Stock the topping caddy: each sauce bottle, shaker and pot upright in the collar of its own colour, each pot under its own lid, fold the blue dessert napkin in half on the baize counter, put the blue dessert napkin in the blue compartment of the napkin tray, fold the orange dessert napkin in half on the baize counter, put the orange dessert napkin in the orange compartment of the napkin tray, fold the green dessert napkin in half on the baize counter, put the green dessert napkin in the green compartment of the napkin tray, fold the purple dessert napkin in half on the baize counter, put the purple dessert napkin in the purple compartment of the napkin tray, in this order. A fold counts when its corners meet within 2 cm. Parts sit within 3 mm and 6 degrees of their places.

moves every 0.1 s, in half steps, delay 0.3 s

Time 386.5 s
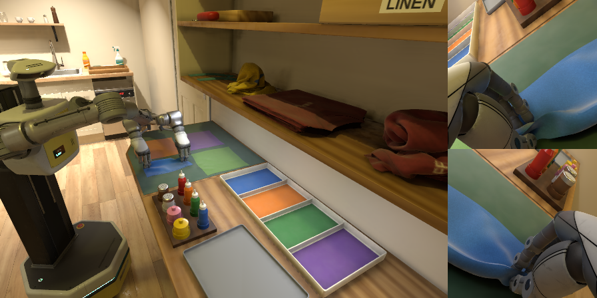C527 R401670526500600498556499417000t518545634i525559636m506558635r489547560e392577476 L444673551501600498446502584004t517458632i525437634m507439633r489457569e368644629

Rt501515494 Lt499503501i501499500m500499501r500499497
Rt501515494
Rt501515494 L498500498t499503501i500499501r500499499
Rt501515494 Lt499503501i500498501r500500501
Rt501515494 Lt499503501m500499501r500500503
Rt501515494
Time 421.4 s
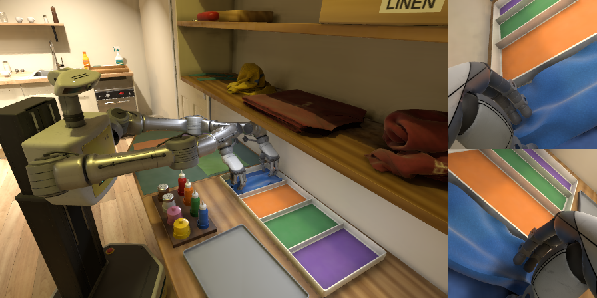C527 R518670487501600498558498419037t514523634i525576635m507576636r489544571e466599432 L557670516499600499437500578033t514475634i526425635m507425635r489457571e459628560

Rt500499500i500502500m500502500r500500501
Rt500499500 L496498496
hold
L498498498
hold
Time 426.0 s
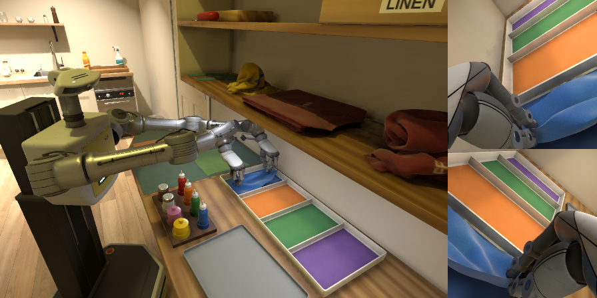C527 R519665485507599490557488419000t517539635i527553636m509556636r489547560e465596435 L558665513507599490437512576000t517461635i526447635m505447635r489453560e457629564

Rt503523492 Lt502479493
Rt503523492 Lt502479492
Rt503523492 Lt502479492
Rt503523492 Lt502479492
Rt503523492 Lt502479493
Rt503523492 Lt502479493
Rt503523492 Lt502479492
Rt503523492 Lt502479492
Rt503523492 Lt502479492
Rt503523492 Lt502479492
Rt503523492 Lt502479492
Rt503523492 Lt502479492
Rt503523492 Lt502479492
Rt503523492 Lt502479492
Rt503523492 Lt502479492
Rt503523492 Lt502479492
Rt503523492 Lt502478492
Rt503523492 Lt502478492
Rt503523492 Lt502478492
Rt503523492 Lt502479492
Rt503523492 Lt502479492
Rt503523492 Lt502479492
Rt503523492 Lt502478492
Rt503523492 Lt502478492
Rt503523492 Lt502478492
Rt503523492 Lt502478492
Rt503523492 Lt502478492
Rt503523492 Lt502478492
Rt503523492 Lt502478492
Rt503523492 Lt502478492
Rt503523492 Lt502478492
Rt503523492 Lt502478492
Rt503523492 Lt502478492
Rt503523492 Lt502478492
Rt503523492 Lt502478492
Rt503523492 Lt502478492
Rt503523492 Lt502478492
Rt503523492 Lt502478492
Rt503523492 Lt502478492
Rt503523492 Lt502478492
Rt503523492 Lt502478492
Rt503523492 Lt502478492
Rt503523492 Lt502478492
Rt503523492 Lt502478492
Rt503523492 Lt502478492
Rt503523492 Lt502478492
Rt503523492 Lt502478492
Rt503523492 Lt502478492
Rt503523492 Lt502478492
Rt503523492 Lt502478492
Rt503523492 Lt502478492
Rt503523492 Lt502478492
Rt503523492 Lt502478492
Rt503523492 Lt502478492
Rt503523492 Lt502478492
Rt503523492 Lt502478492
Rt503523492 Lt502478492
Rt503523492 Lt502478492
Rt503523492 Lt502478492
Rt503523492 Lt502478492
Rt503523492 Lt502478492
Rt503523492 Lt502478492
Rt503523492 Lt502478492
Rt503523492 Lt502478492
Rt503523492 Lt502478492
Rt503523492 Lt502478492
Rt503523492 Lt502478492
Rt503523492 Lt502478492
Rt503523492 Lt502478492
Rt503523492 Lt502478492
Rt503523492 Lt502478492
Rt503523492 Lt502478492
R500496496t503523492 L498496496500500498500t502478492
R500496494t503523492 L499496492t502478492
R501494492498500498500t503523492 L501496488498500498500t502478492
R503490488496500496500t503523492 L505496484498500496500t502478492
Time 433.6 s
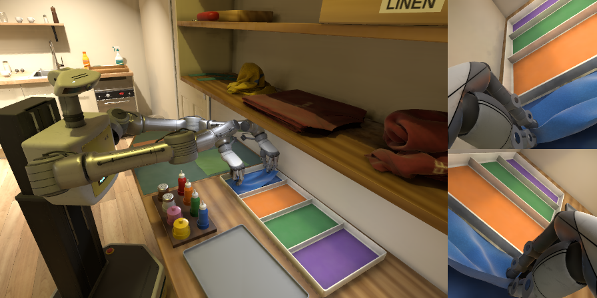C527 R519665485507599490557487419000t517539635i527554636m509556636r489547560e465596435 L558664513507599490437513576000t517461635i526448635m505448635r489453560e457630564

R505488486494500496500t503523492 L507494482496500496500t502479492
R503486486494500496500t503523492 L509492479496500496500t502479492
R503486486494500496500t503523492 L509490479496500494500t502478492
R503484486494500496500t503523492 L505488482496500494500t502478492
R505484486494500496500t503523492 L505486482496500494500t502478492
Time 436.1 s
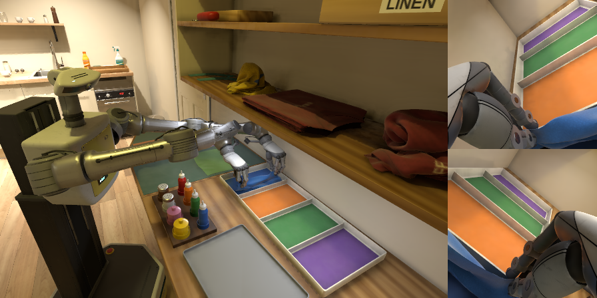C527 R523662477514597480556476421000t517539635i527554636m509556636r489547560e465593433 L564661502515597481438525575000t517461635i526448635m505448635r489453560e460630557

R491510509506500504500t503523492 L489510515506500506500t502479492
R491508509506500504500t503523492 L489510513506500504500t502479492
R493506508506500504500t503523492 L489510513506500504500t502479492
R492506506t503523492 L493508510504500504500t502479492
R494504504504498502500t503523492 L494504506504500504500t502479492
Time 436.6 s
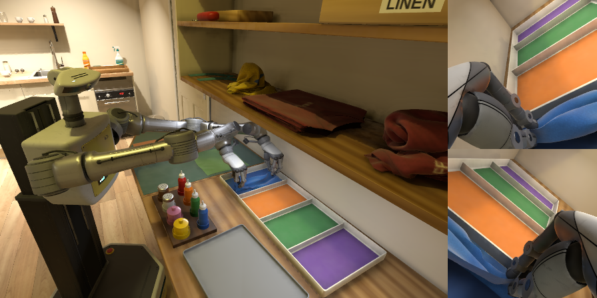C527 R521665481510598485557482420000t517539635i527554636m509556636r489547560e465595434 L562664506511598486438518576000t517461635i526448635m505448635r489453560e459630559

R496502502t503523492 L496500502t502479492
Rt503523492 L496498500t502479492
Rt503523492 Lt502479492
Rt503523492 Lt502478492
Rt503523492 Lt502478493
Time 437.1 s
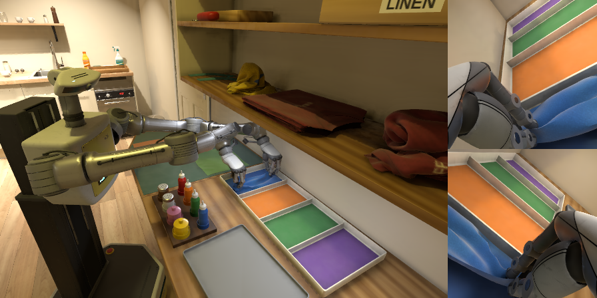C527 R520667483508599489558486420000t517539635i527554636m509556636r489547560e465596434 L561666509509599489437514576000t517461635i526448635m505448635r489453560e459630560

R498498498t503523492 L498498498t502478493
Rt503523492 Lt502479492
Rt503523492 Lt502479492
Rt503523492 Lt502479492
Rt503523492 Lt502479492
Rt503523492 Lt502479492
Rt503523492 Lt502479492
Rt503523492 Lt502479492
Rt503523492 Lt502479492
Rt503523492 Lt502479492
Rt503523492 Lt502479492
Rt503523492 Lt502479492
Rt503523492 Lt502479492
Rt503523492 Lt502479493
Rt503523492 Lt502478493
Rt503523492 Lt502478493
Rt503523492 Lt502479492
Rt503523492 Lt502479492
Rt503523492 Lt502479492
Rt503523492 Lt502479492
Rt503523492 Lt502479492
Rt503523492 Lt502479492
Rt503523492 Lt502479492
Rt503523492 Lt502479492
Rt503523492 Lt502479492
Rt503523492 Lt502479492
Rt503523492 Lt502479492
Rt503523492 Lt502479492
Rt503523492 Lt502479493
Rt503523492 Lt502479493
Rt503523492 Lt502479493
Rt503523492 Lt502479492
Rt503523492 Lt502479492
Rt503523492 Lt502479492
Rt503523492 Lt502479492
Rt503523492 Lt502479492
Rt503523492 Lt502479492
Rt503523492 Lt502479492
Rt503523492 Lt502479493
Rt503523492 Lt502479493
Rt503523492 Lt502479493
Rt503523492 Lt502479492
Rt503523492 Lt502479492
Rt503523492 Lt502479492
Rt503523492 Lt502479492
Rt503523492 Lt502479492
Rt503523492 Lt502479492
Rt503523492 Lt502479492
Rt503523492 Lt502479493
Rt503523492 Lt502479493
Rt503523492 Lt502479493
Rt503523492 Lt502479492
Rt503523492 Lt502479492
Rt503523492 Lt502479492
Rt503523492 Lt502479492
R498494498498502500500t503523492 L498492498498500498500t502479492
R498488498496502498500t503523492 L498486496496500496500t502479492
R498480498494500496500t503523492 L498480494494500494500t502479493
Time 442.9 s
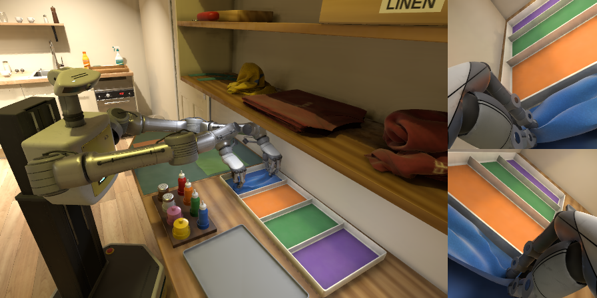C527 R520667483508599489558486420000t517539635i527554636m509556636r489547560e465596434 L561667509509599489437514576000t517461635i526448635m505448635r489453560e459630559

R498474496492500493500t503523492 L497474492492500493500t502479493
R498470494490500493500t503523492 L497470492492500493500t502479492
R498468494490500493500t503523492 L500468494490500493500t502479492
R498468494487500491500t503523492 L501466492487500491500t502479492
R499470492485500491500t503523492 L501468490487500491500t502479492
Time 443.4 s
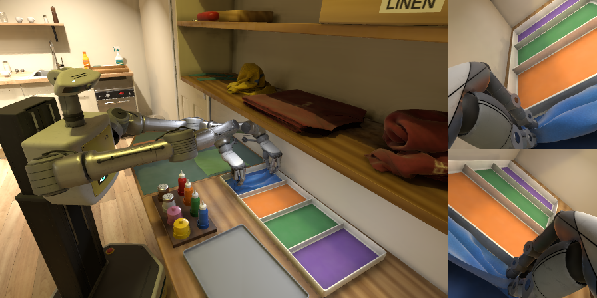C527 R520662482512598482557479420000t517539635i527554636m509556636r489547560e464593436 L561662508513598483438521575000t517461635i526448635m505448635r489453560e458631562

R499470492485500491500t503523492 L501470490487500491500t502479492
R501470492485500491500t503523492 L501470492487500489500t502479492
R501468492487500489500t503523492 L501470490487500489500t502479493
R499468492487500489500t503523492 L501470490487498489500t502479493
R501468490487500491500t503523492 L501472488487500489500t502479493
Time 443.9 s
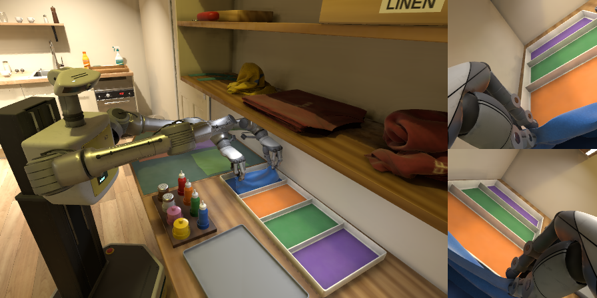C527 R521654480520594471555465424000t517539635i527554636m509556636r489547560e462589440 L563654505522594473440535572000t517461635i526448635m505448635r489453560e456632563

R503470488488500493500t503523492e487488521 L501472488487500489500t502479492
R503474488488502493500t503523492e489490519 L501474488489500491500t502479492e500502498
R501476492490500493500t503523492e493494514 L501476490492500493500t502479492e502498498
R500480494494500494500t503523492 L499478492494500494500t502479492
R500488496496500496500t503523492 L497488492494500496500t502479492
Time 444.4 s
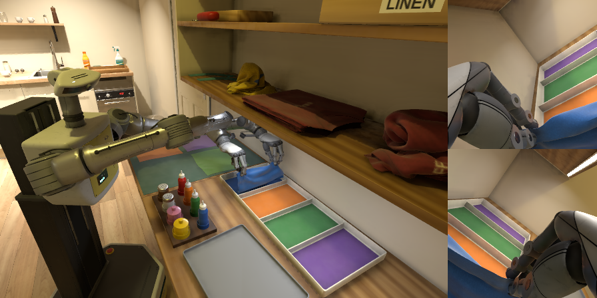C527 R523647478527588460551452428000t517540635i527554636m509556636r489547560e459585443 L564647502530588463444548567000t517461635i526448635m505448635r489453560e455635565

R500492496t503523492 Lt502479492
Rt503523492 Lt502479492
Rt503523492 L498496498t502479493
Rt503523492 Lt502479493
Rt503523492 Lt502479492
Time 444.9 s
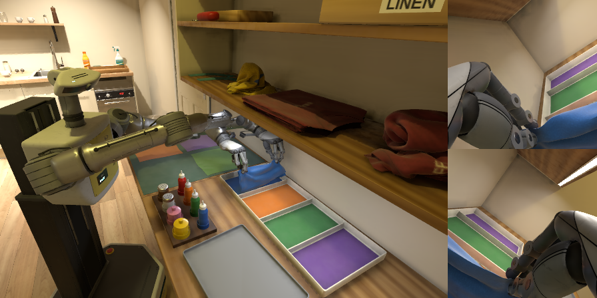C527 R523644477529586457550448430000t517540635i527554636m509556636r489547560e459583444 L565644501533585459445552565000t517461635i526448635m505448635r489453560e455635565

Rt503523492 Lt502479492
Rt503523492 Lt502479492
R498498496t503523492 Lt502479492
R499498492t503523492 L496500500502500500500t502479492
R501500488t503523492 L494504504504500502500t502479492
R503502484502500500500t503523492 L492510505504502504500t502479493
R503506484504498502500t503523492 L494514504504502504500t502479493
R503512488504500502500t503523492 L494518502506500504500t502479493
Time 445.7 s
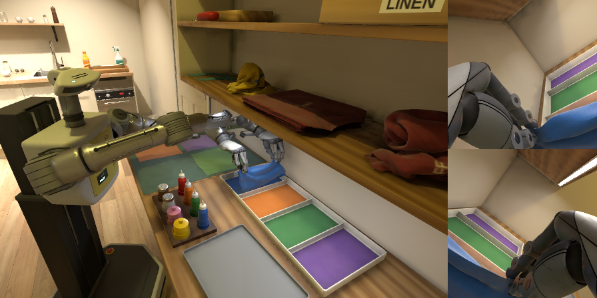C527 R523644476529586457550448430000t517540635i527554636m509556636r489547560e459583443 L564644502533586460445552566000t517461635i526448635m505448635r489453560e455634565

R499516492504500504500t503523492 L496518500t502479492
R498520496504500504500t503523492 L496518500504500504500t502479492
R496522498506500504500t503523492 L496518500504500504500t502479492
R496524498506500504500t503523492 L496516502506500504500t502479492
R496522498506500504500t503523492 L494516502506500504500t502479492
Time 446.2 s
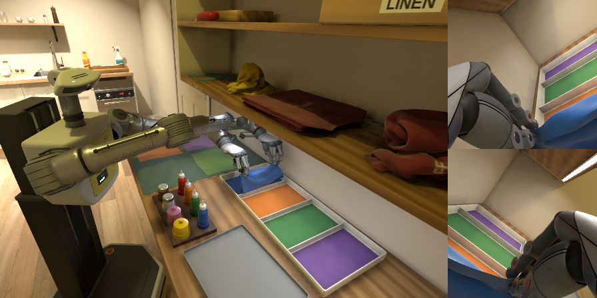C527 R524647474528587460551451429000t517540635i527554636m509556636r489547560e461585440 L564649503530588463444547568000t517461635i526448635m505448635r489453560e455635565

R494520502506500504500t503523492 L494516504508500505500t502479492
R492520505508500505500t503523492 L494516506508500505500t502479492
R492520506508500505500t503523492 L496516506508500505500t502479493
R494518506508500505500t503523492 L494518504508500505500t502479493
R494518506508500505500t503523492 L492516505508500505500t502479493
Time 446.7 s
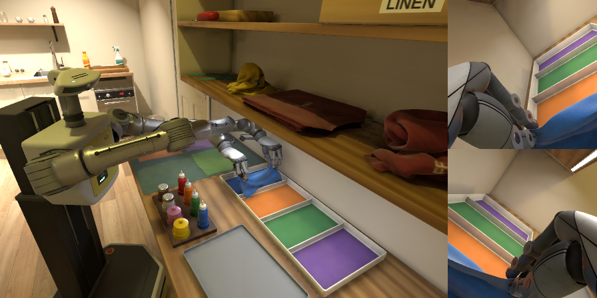C527 R524654475525590465552457426000t517540635i527554636m509556636r489547560e462588439 L563655504526591468442541571000t517461635i526448635m505448635r489453560e455635565

R492518506510500505500t503523492 L492514506506500506500t502479492
R493516510510500505500t503523492 L492512506506500506500t502479492
R493514512508500505500t503523492 L492514506508500505500t502479492
R491512513508500505500t503523492 L493512510508500505500t502479492
R489514513508498505500t503523492 L493512510508500507500t502479492
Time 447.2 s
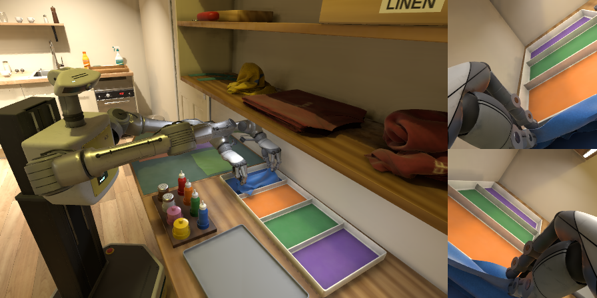C527 R522659478520594472554466423000t517539635i527554636m509556636r489547560e463591438 L562660507521594474440533573000t517461635i526448635m505448635r489453560e455634564

R489514513508498505500t503523492 L493512510508500507500t502479492
R489514513508500507500t503523492 L493512508508500505500t502479493
R489510515510500507500t503523492 L491512511508500505500t502479493
R489508515510500505500t503523492 L491510511508500505500t502479492
R491508513508500503500t503523492 L491506509506500506500t502479492
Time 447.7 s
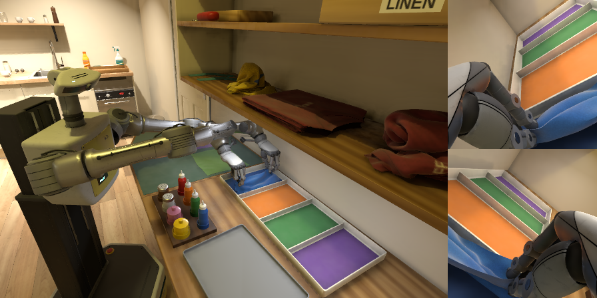C527 R520664482515597479556474422000t517539636i527554636m509556636r489547560e463594439 L560664510515597481439524575000t517461635i526448635m505448635r489453560e456633564

R493506510506500504500t503523492 L490504507506500506500t502479492
R494504506504500504500t503523492 L494504504t502479492
R494502502t503523492 L496502502502500502500t502479492
Rt503523492 Lt502479493
R496498498502500500500t503523492 Lt502479493
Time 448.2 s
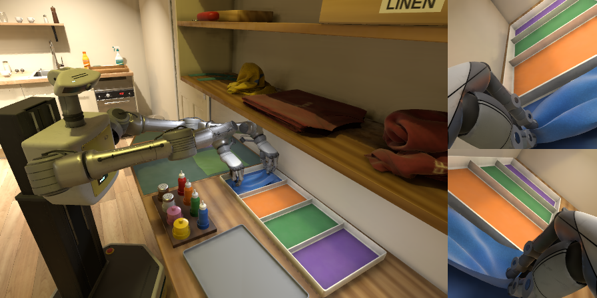C527 R518666486510598486557483420000t517539636i527554636m509556636r489547560e463595439 L558667513510599487438517576000t517461635i526448635m505448635r489453560e456632565

R498498496t503523492 Lt502479493
Rt503523492 Lt502479492
Rt503523492 Lt502479492
Rt503523492 Lt502479492
Rt503523492 Lt502479492
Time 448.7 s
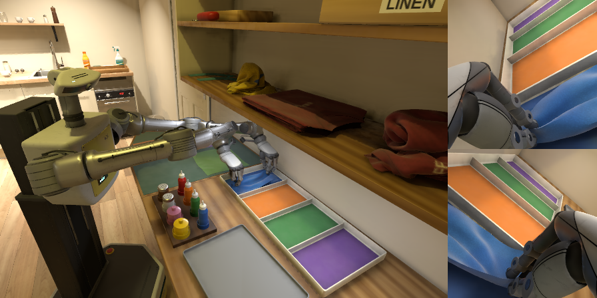C527 R518667486509599487557484420000t517539636i527554636m509556636r489547560e463595439 L558667513510599487437516576000t517461635i526448635m505448635r489453560e456632565

Rt503523492 Lt502479492
Rt503523492 Lt502479492
Rt503523492 Lt502479492
Rt503523492 Lt502479493
Rt503523492 Lt502479493
Rt503523492 Lt502479493
Rt503523492 Lt502479492
Rt503523492 Lt502479492
Rt503523492 Lt502479492
Rt503523492 Lt502479492
Rt503523492 Lt502479492
Rt503523492 Lt502479492
Rt503523492 Lt502479493
Rt503523492 Lt502479493
Rt503523492 Lt502479492
Rt503523492 Lt502479492
Rt503523492 Lt502479492
Rt503523492 Lt502479492
Rt503523492 Lt502479492
Rt503523492 Lt502479492
Rt503523492 Lt502479493
Rt503523492 Lt502479493
Rt503523492 Lt502479493
Rt503523492 Lt502479492
Rt503523492 Lt502479492
Rt503523492 Lt502479492
Rt503523492 Lt502479492
Rt503523492 Lt502479492
R496498500t503523492 L496498498502500500500t502479492
R494500504502500502500t503523492 L496498500t502479493
R494500506t503523492 L496500502504498502500t502479493
R493502508502500502500t503523492 L494500504504498504500t502479492
R491502509504500502500t503523492 L494500506504500504500t502479492
R491502511504500502500t503523492 L494500506504500502500t502479492
R491502511504500502500t503523492 L494500506504500502500t502479492
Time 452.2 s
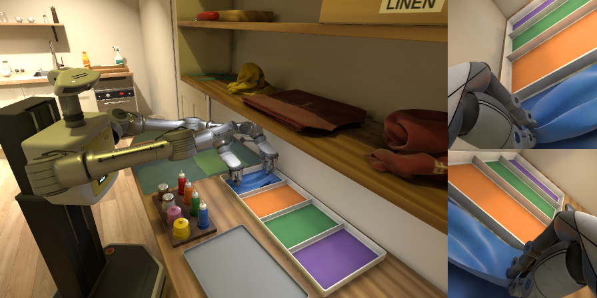C527 R517667488508599488558485420000t517539636i527554636m509556636r489547560e463596440 L558668514508599489437513576000t517461635i526448635m505448635r489453560e456631565

R491502513504500502500t503523492 L494502506504500502500t502479492
R493502510504500502500t503523492 L496500504502500502500t502479493
R494502506504500502500t503523492 L496500502502500502500t502479493
R494500502502500502500t503523492 L496500500502500502500t502479493
R496498500t503523492 L496500500t502479492
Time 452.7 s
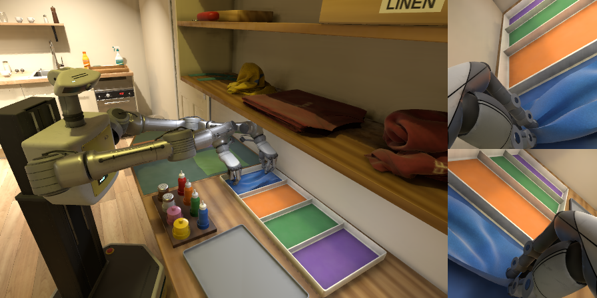C527 R515669492506599491558489419000t517539636i527554636m509556636r489547560e462597441 L557668516506600492437510577000t517461635i526448635m505448635r489453560e456631565

R496498500t503523492 Lt502479492
Rt503523492 Lt502479492
R498498498t503523492 Lt502479492
Rt503523492 Lt502479492
Rt503523492 Lt502479492
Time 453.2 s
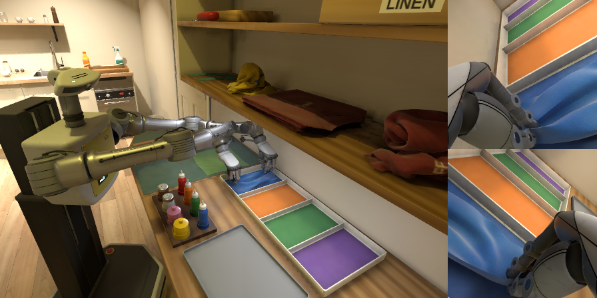C527 R515669492505600492558491419000t517539636i527554636m509556636r489547560e462597442 L557669517505600493436509577000t517461635i526448635m505448635r489453560e456630565

Rt503523492 Lt502479493
Rt503523492 Lt502479493
Rt503523492 Lt502479492
Rt503523492 Lt502479492
Rt503523492 Lt502479492
Rt503523492 Lt502479492
Rt503523492 Lt502479492
Rt503523492 Lt502479493
Rt503523492 Lt502479493
Rt503523492 Lt502479493
Rt503523492 Lt502479492
Rt503523492 Lt502479492
Rt503523492 Lt502479492
Rt503523492 Lt502479492
Rt503523492 Lt502479492
Rt503523492 Lt502479492
Rt503523492 Lt502479493
Rt503523492 Lt502479493
Rt503523492 Lt502479492
Rt503523492 Lt502479492
Rt503523492 Lt502479492
Rt503523492 Lt502479492
Rt503523492 Lt502479492
Rt503523492 Lt502479493
Rt503523492 Lt502479493
Rt503523492 Lt502479493
Rt503523492 Lt502479492
Rt503523492 Lt502479492
Rt503523492 Lt502479492
Rt503523492 Lt502479492
Rt503523492 Lt502479492
Rt503523492 Lt502479492
Rt503523492 Lt502479493
Rt503523492 Lt502479493
Rt503523492 Lt502479492
Rt503523492 Lt502479492
Rt503523492 Lt502479492
Rt503523492 Lt502479492
Rt503523492 Lt502479492
Rt503523492 Lt502479493
Rt503523492 Lt502479493
Rt503523492 Lt502479493
Rt503523492 Lt502479492
Rt503523492 Lt502479492
Rt503523492 Lt502479492
Rt503523492 Lt502479492
Rt503523492 Lt502479492
Rt503523492 Lt502479492
Rt503523492 Lt502479493
Rt503523492 Lt502479493
Rt503523492 Lt502479492
Rt503523492 Lt502479492
Rt503523492 Lt502479492
Rt503523492 Lt502479492
Rt503523492 Lt502479492
Rt503523492 Lt502479493
Rt503523492 Lt502479493
Rt503523492 Lt502479493
Rt503523492 Lt502479492
Rt503523492 Lt502479492
Rt503523492 Lt502479492
Rt503523492 Lt502479492
Rt503523492 Lt502479492
Rt503523492 Lt502479492
Rt503523492 Lt502479493
Rt503523492 Lt502479493
Rt503523492 Lt502479492
R498498496502500500500t503523492 L496498496t502479492
R498500496t503523492 L498502496502500502500t502479492
R498506494502500502500t503523492 L498506494t502479492
R499510492502500502500t503523492 L499508490t502479492
R499508492502500502500t503523492 L499508490t502479493
R498504494t503523492 L500506494t502479493
Rt503523492 Lt502479493
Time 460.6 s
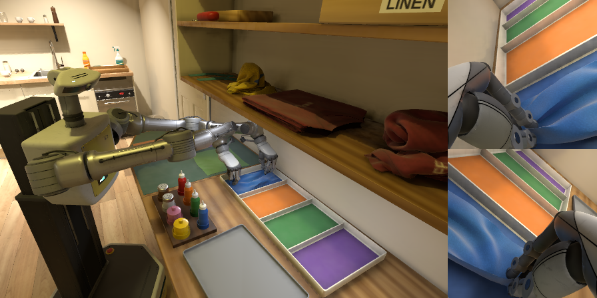C527 R515670492504600493558492419000t517539636i527553636m509556636r489547560e463598440 L556670516504600494436508577000t517461635i526448635m505448635r489453560e457631564

Rt503523492 Lt502479492
Rt503523492 Lt502479492
Rt503523492 Lt502479492
Rt503523492 Lt502479493
Rt503523492 Lt502479493
Rt503523492 Lt502479493
Rt503523492 Lt502479492
Rt503523492 Lt502479492
Rt503523492 Lt502479492
Rt503523492 Lt502479493
Rt503523492 Lt502479493
Rt503523492 Lt502479493
Rt503523492 Lt502479492
Rt503523492 Lt502479492
Rt503523492m497490495 Lt502479492
R496502500t502517494i497495498m498495497r500499502 L496500500t502485495i498504499m501502498r500501502
R492502503t500502498i500508501m499508499r500498506 L494500504t500499498i500490501m502489500r500503506
R490502507t498489499i499518501m500517500r500498507 L490502507t498511499i501481501m501480501r500501507
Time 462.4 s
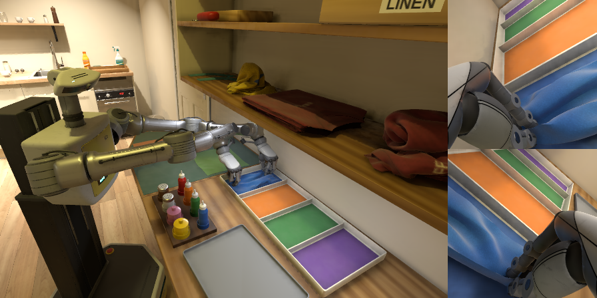C527 R515671491504600494558493419000t517539636i527554636m508555636r489547560e463598440 L557671515504600494436507577000t517461635i526448635m505448635r489453560e457631563

R489500511t497484500i501520500m499518500r500499506 L490500507t497516500i500481500m500482500r500503508
R489498511t498485500i499516500m499514500r500499505 L490498507i499484500m500484501r500501506
R489498509t499491500i499507499m500506500r500499504 L490496507i499493499m500493500
R492500506 L492498505t500502500
R494500504
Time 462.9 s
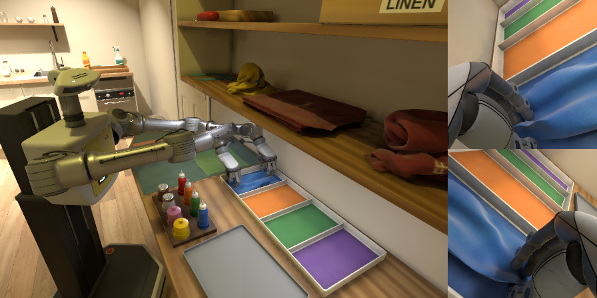C527 R513671494504600494558493419030t515528634i527574636m506574635r489544569e462599442 L555671517504600494436508577030t515473634i526427636m507427635r489457570e455632565

Lm500501500
hold
hold
R498490498i500499500 L498490498502498502500
R500482496502500500500 L500482498
R502470494t500501500 L502470498502496502500
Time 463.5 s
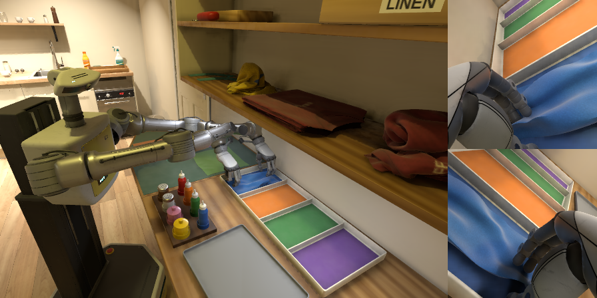C527 R512671495504600494558493419034t514526634i526576636m507576636r489544571e461599443 L555671518504600494436507577034t514474634i525424635m507424635r489456571e455632566

R502464494502500502500 L502464498502494502500
R503460492502500502500 L502458496
R503460488 L502458494
R503464486502500500500 L503462492502500502500
R503468488 L503468492
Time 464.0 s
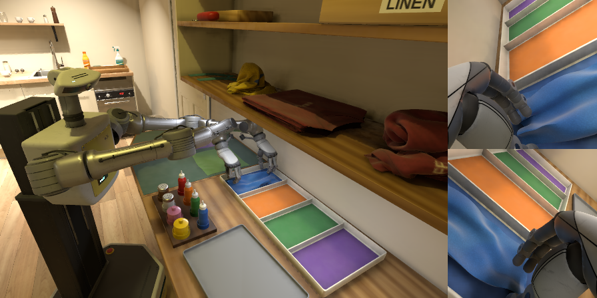C527 R513664494503600495558495419034t514525634i526575636m507576636r489544571e462594441 L556664518503600496434505575034t514475634i525424635m507425635r489456571e456628566

R501476490502500502500 L501474492
R500484494 L500482496
R500490496
hold
hold
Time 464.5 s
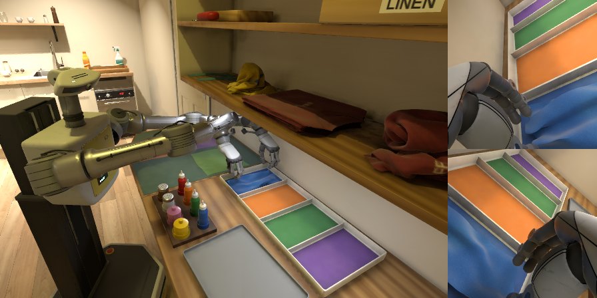C527 R514657492502600497558496419034t514525634i526575636m507576636r489544571e463590437 L557657517502600497434504575034t514475634i525424635m507425635r489456571e459624564

hold
R496504500t500501500m500499500 L496502498502500500500t500497500i500502500m500503500
R496510502502500500500 L496508498502502500500t501495500i500504500m500505500
R496518506 L496518498502504502500
R497522508502500502500 L496524498502504502500t501496500i500504500m500503500
R495526510502500502500 L494526500502504502500t500497500i500501500
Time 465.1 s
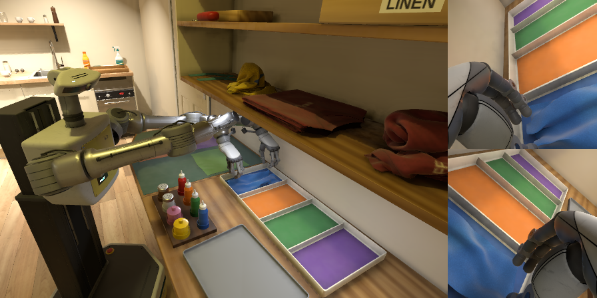C527 R514658492502600497558497419033t515526634i526575636m507575636r489544571e463590438 L557658517502600497434503575029t515472634i525426635m507427635r489456571e459624563

R495526510 L494528504t500501500
R494528506502500500500 L494528502502502500500t500499500i500501500m500501500
R496528502 L496530500t500493498i500504499m500504499r500500498
R496526500 L498526496t500501500i500499500m501500500r500501500
R498522498 L498520496t500496499i500502500m500502499r500500499
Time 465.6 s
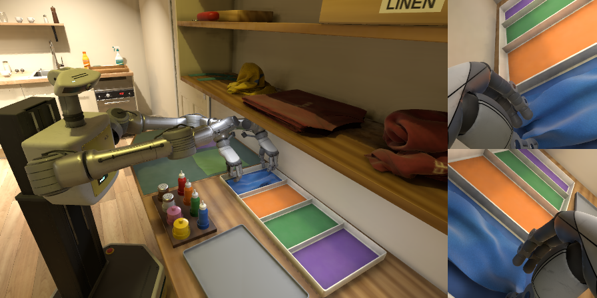C527 R514665495501600499558498419033t515526634i526575636m507575636r489544571e462595440 L556666518500600499436501577023t515469634i525429635m507430635r489456571e458627563

R498516496 L498512498t499503501i500499501m500498501r500500501
R498510496 L496508500502500500500
hold
Lm500499500
L498498498
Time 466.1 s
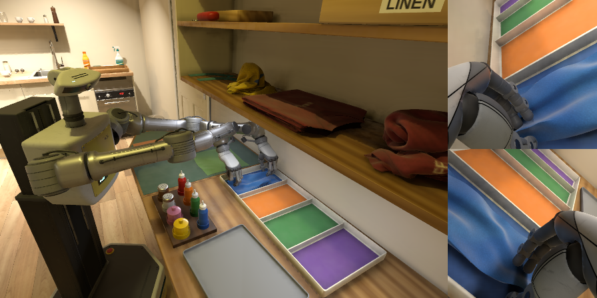C527 R514671495501600499558499419033t515526634i526575636m507575636r489544571e462599441 L556671517500600499436501577020t516467634i525431635m507431635r489457571e458630562

hold
hold
hold
Rt500502500i500498500m500498500 Lt500498500i500502500m500502500
Rt501505500i500495500m500495500 Lt501495500i500506500m500505500
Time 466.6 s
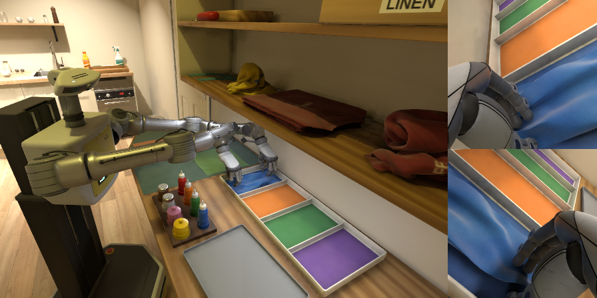C527 R514671495501600499558499419033t515526634i526575636m507575636r489544571e462599441 L556671517500600500436500577022t515468634i525430636m507430635r489457571e458630562

Ri500494500m500495500
Rt501505500i500494500m500494500 Lt501496500i500506500m500505500
Rt501504500i500494500m500494500 Lt501496500i500506500m500505500
Rt501504500i500494500m500494500 Li500506500m500505500
Rt501504500i500494500m500494500 Lt501496500i500507499m500505500
Rt501504500i500494500m500494500 Lt501496500i500507499m500505500
Rt501504500i500494500m500494500 Lt501496500i500506499m500505500
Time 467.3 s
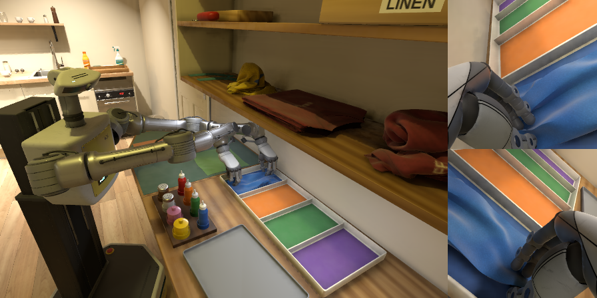C527 R514671495501600499558499419017t516533634i526566636m507567636r489544571e462599441 L556671517500600500436500577007t516462634i526439636m507438635r489457571e458630562

Rt501504500i500494499m500494499 Lt501495500i500505500m500506500
Rt501504500i500493499m500494499 Lt501495500m500506500
Rt501504500m500494499 Lt501493499
Rt501504500i500495499m500495500 Li498504499m499504498
Rt501505500m500495500 Lt502485495i497507497m499508496r500500498
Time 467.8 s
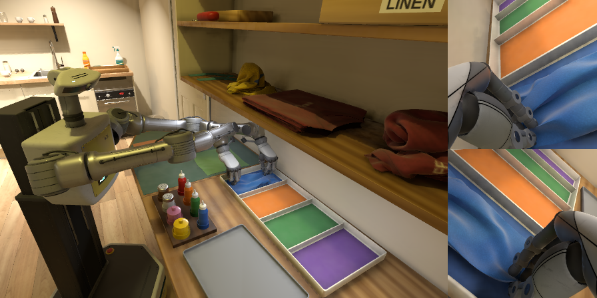C527 R514671495501600499558499419002t517539634i526557635m507557635r489544571e462599441 L556671518500600500436500577000t517459635i527446636m507445636r489457571e458630562

Rt501506500 Lt503479492i497510496m499510494r500500497
Rt501506498i498498499m499497498 Lt503478492i497511496m499511495r500500497
Rt502514495i497494498m499493496r500500498 Lt503478492m498510494r500500497
Rt502520493i496491497m498489495r500500497 Lt503478492r500500497
Rt502521493i497490497m498489495r500500497 Lt503478492r500500497
